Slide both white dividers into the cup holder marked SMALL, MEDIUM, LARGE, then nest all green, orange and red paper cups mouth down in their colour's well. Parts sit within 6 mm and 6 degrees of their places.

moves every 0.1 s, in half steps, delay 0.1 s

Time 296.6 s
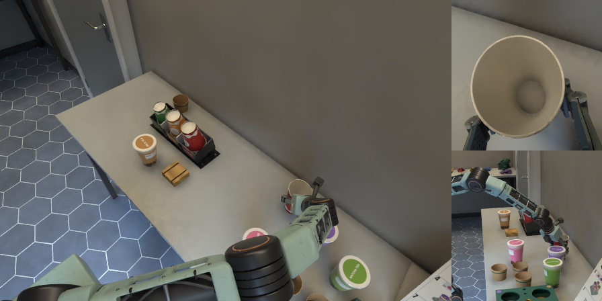C551 R577714365505582557600500491067e519608277

hold
R500490500
R499478501499500499500
R496476502490494490500
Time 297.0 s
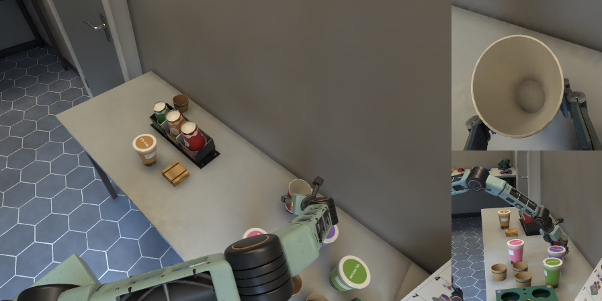C551 R577713365505582557600500491067e519608277

R490482499478490482500
R483488498473488479500
R476492496470486479500
R470494496470486479500
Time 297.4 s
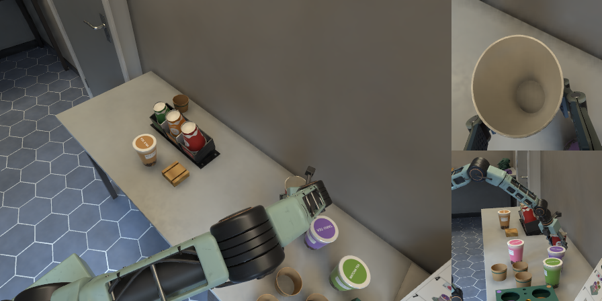C551 R574710365513590541599485502067e511596288

R467496497468486481500
R464498494469486484500
R463500495469486484500
R460502495467486482500
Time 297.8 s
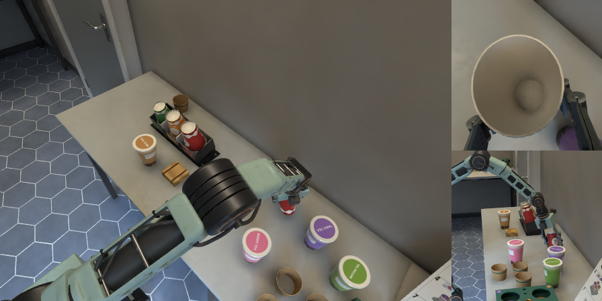C551 R566709364522595522595474517067e499588302

R457504495469486484500
R457504495467486485500
R457506495466486487500
R458506498466486487500
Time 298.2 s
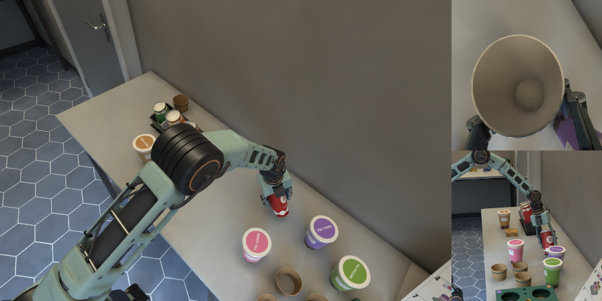C551 R557710363531595502589470534067e486586317

R457506495467486488500
R459508494466486489500
R459510494464486491500
R462510497464486491500
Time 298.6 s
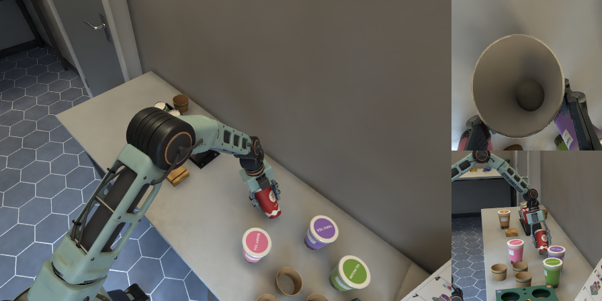C551 R548711361540590482582474551067e474589328

R462510497464488491500
R463512495466488492500
R466512495464488494500
R470514496463488495500
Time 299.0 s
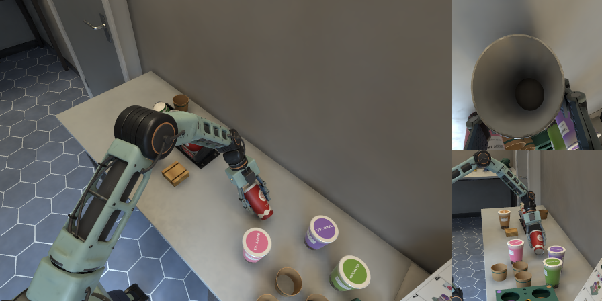C551 R540713360547580464575485564067e465597337

R476516499466490495500
R483518498469492495500
R490520496473492496500
R496520499
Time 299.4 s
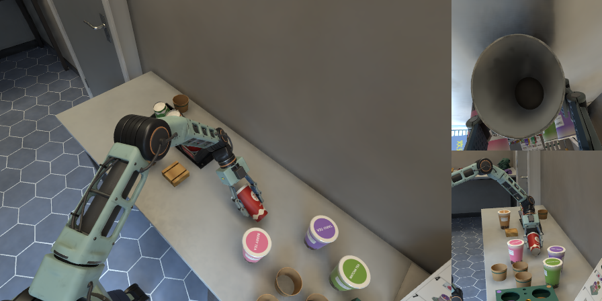C551 R536717360552569449570500571067e461610343

R500514500496498499500
R500508500
hold
R500500500501500501500
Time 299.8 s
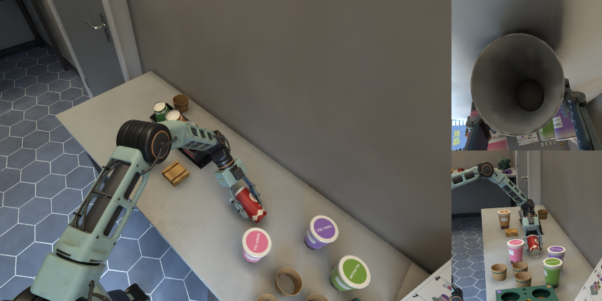C551 R536719360553567448570501572067e461612344

hold
R500500500500500500525
hold
R500498500501500501500
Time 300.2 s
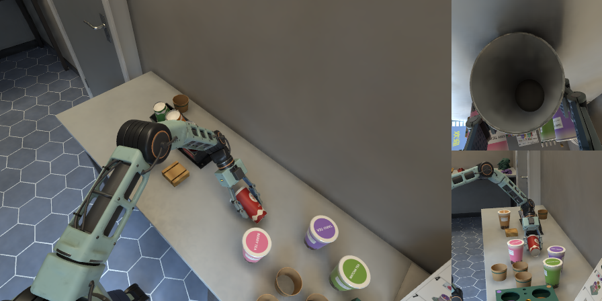C551 R536719360553567448570501572076e461612344

R501498499507500507500
R503500497513500512500
R506500494519500521500
R506500494523500525500
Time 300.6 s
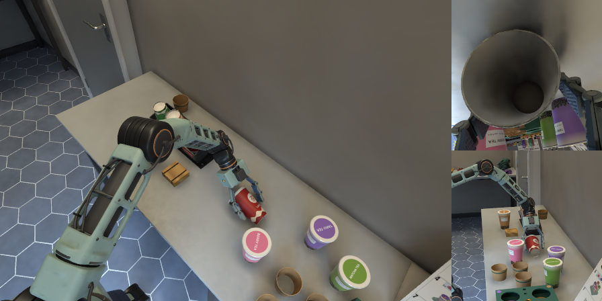C551 R537719360546576455569501572092e466605340

R508498491526502528500
R507500493528500529500
R507500493526500528503
R505500491526500528496
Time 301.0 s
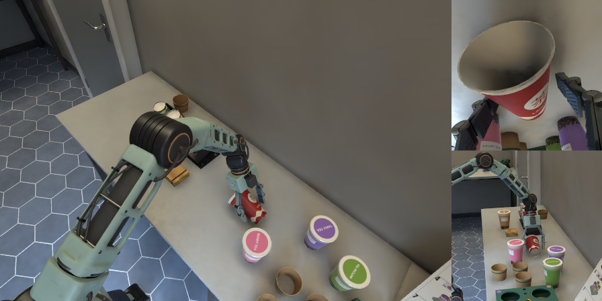C551 R538719358529591471569500572092e477594329

R507500493528500529500
R508500491525500529492
R507502493525500529500
R507502493526500528500
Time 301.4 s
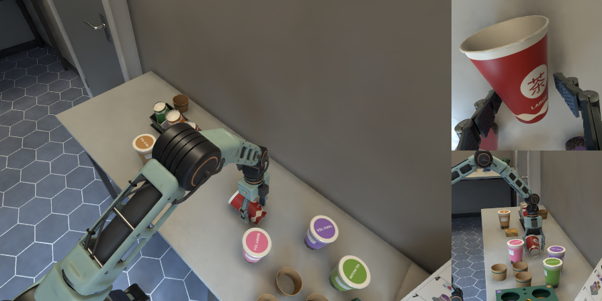C551 R539719356511599488569501572087e488590318

R508502491526500528500
R507504493528502529500
R507504493528502529500
R505504491526500528497
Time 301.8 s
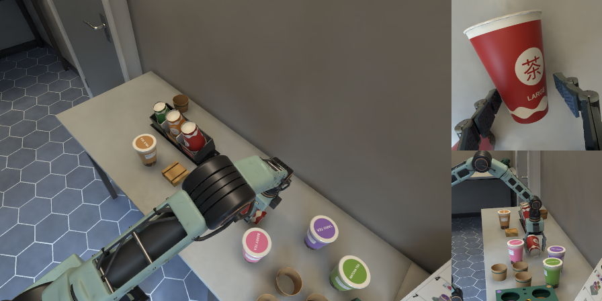C551 R541720355491599508570501572087e502591302

R507506493526500528500
R507506493526500528500
R506504494522500524500
R503502497517500517473
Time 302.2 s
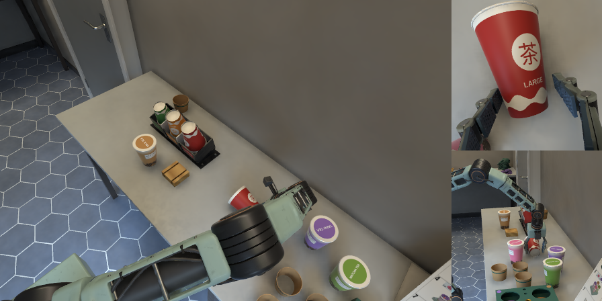C551 R542720354470591528569501572084e515603284

R501502499510500510500
R501504499
hold
R499502499
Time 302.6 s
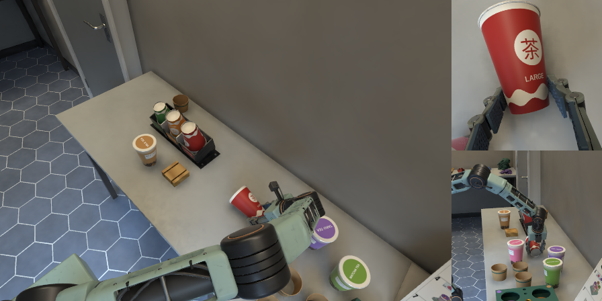C551 R543721353466588532569500572062e517606281

hold
hold
R500490500
R499474501500500497500
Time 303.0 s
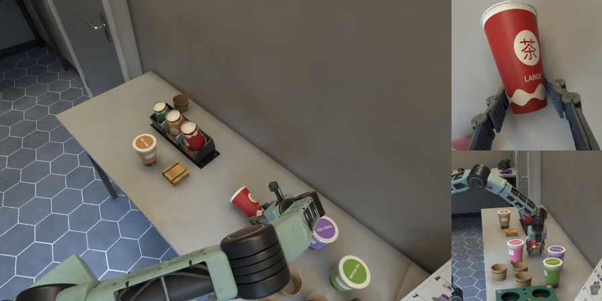C551 R542720353466588532569500572058e517605280

R494452506501498484500
R489434512501494473500
R478426520499492466500
R467428526499492463497
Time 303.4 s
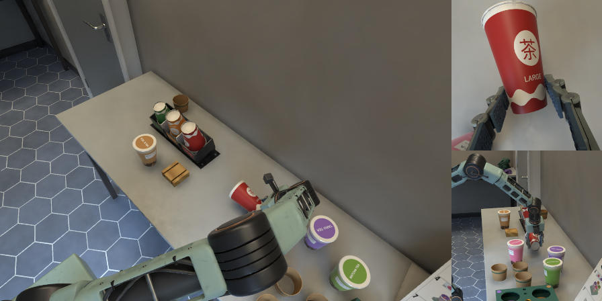C551 R540707356481593532566488574057e509588281

R458430532499492463496
R454430536498492465509
R450434541495492465500
R447438544495492465490
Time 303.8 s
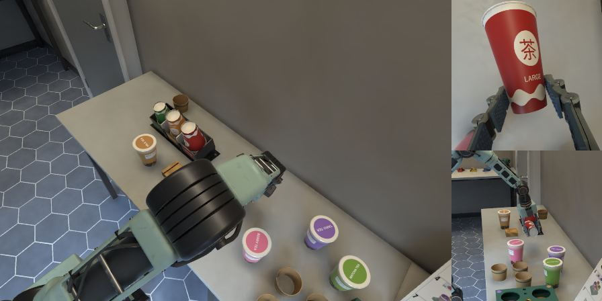C551 R532694362503595530557474578057e495572285

R443438548496492463500
R442440547495492465500
R442442547492494465500
R442446547494494466500
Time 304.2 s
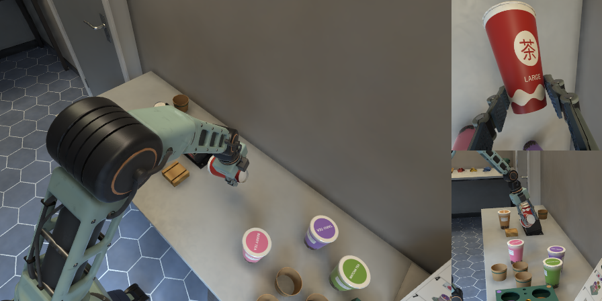C551 R518679374530592527542462583053e463557298

R440448548494494466505
R440448548492494465505
R438450551492494465500
R438450554491494463500
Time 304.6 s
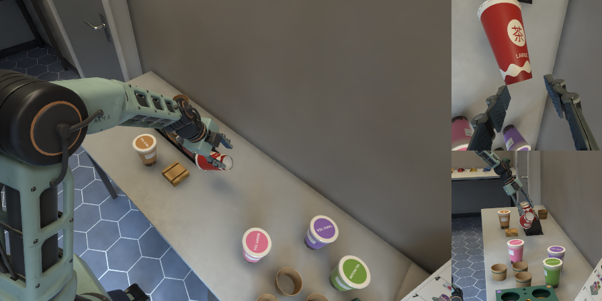C551 R505668385551582525527458587057e443555304

R500500500500500500500
hold
hold
hold
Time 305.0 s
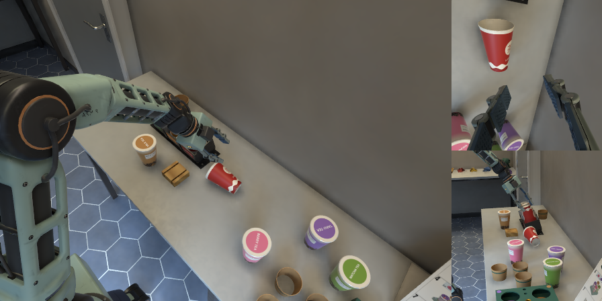C551 R506667384551582525527457586057e443555304

hold
hold
hold
hold
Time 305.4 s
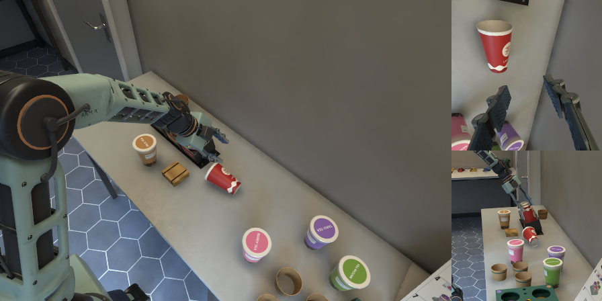C551 R505668385551582525527458587057e443555304

hold
hold
hold
hold
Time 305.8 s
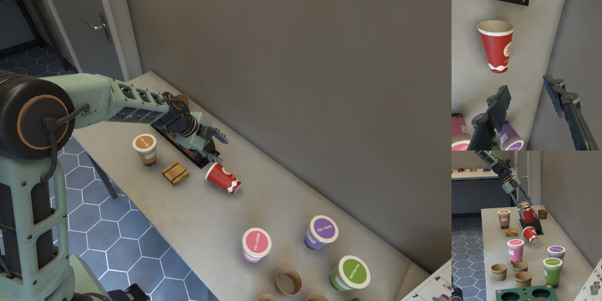C551 R505668385551582525527458587057e443555304

hold
hold
hold
hold
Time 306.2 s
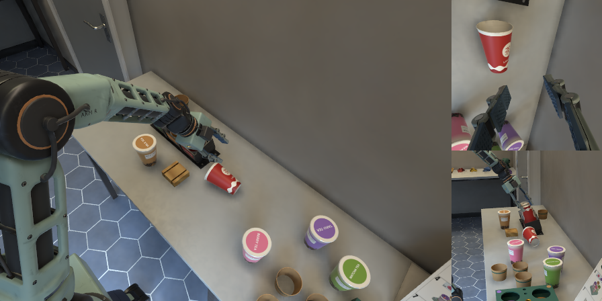C551 R505668385551582525527458587057e443555304

hold
hold
hold
R501496499500500506500
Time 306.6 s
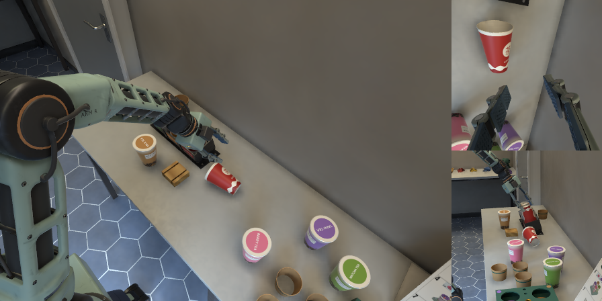C551 R505668385551582525527458587057e443555304

R504492498502500516500
R513496495503500525500
R520506494504500534506
R528520494504500537500
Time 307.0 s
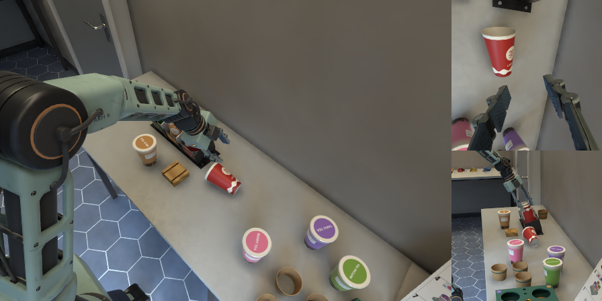C551 R506667384540588526532460586057e448554301

R532530492505500538511
R534536491504500540500
R537540491504500540510
R537546491504500540500
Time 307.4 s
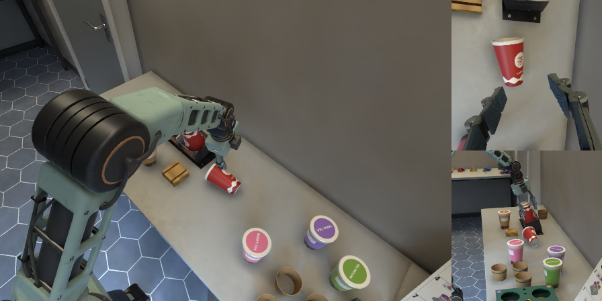C551 R513674382513595528543469585072e466558298

R537548491504500540509
R537548491504500540500
R537550491502500538504
R534552491502500538500
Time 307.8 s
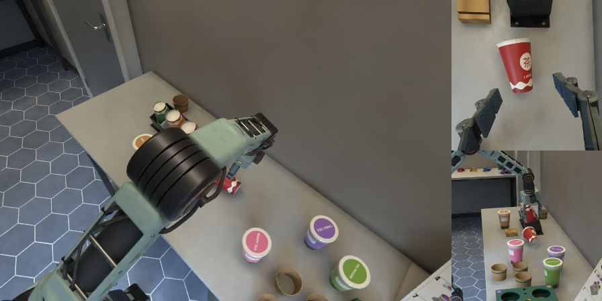C551 R521684380485594530551481584087e488570296

R530550492502502538500
R521546495502502538500
R514542497502500535500
R506536500502500524500
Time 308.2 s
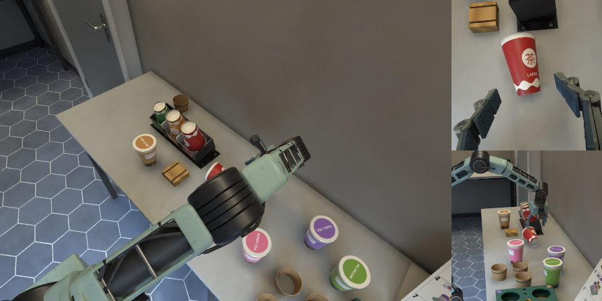C551 R526694379459585532555496584088e505591296

R497528503500500514500
R494514503
R499506501
hold
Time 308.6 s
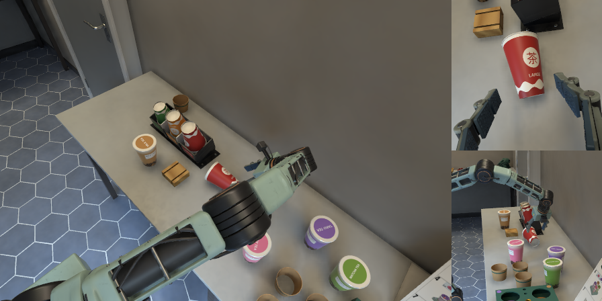C551 R527699379451581532555501584088e510602297

hold
R494518503
R487540507
R482564513500502500500
R481576515
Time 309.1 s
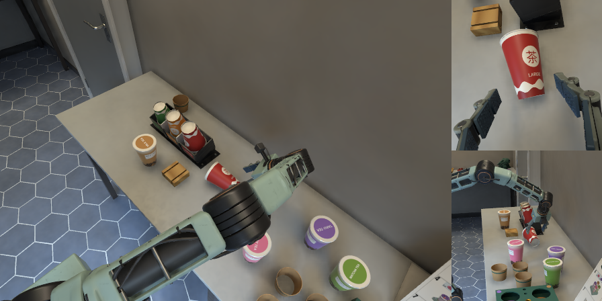C551 R525703380451581532555500584088e510604298

R480572512
R485560510
R490536507
R494522503500500500468
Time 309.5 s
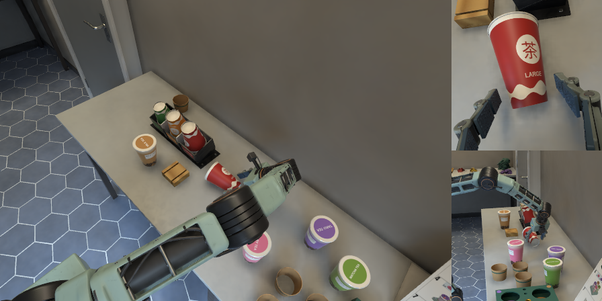C551 R521718382451581532555500583088e512613301

R497510500
R497506500
hold
hold
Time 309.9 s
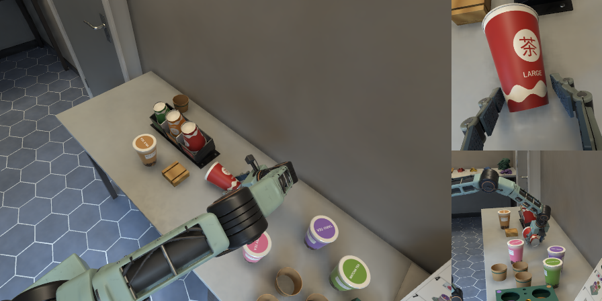C551 R520721383451581532555501583071e512615302

hold
hold
hold
hold
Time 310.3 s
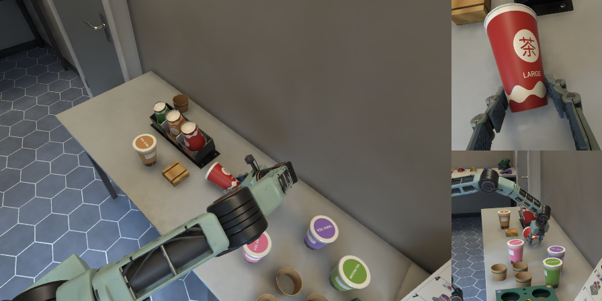C551 R520721383451581532555500583058e512615302

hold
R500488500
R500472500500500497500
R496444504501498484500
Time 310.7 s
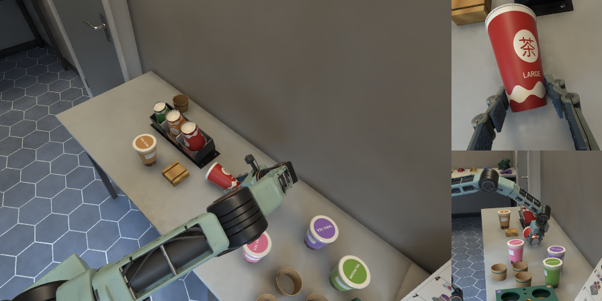C551 R520720383451581532555500583057e511612302

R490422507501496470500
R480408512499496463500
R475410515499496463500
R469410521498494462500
